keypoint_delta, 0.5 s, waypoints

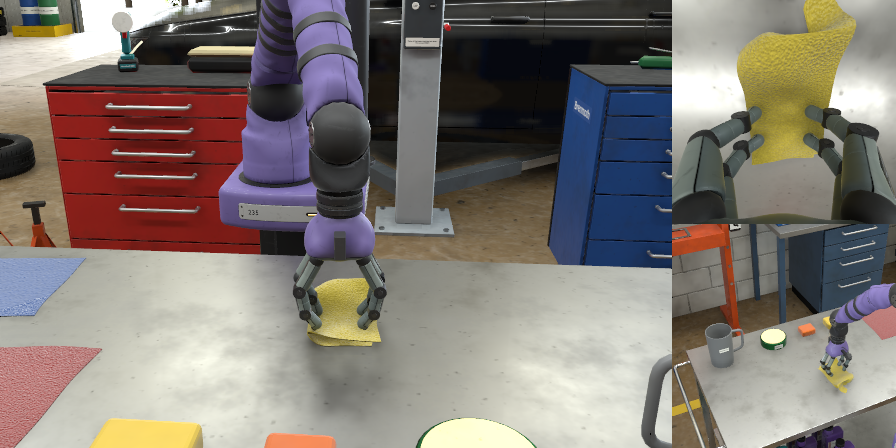R 5 438 788, 0 100 -1, 100 0 0, 47, tips 18 -32 147, 18 31 146, -18 31 147, -18 -32 146. Camera 1305, 0 36 93, 100 0 0

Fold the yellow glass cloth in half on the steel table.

R515502580496501500505501503t500500500i500501500m500501500r500500500
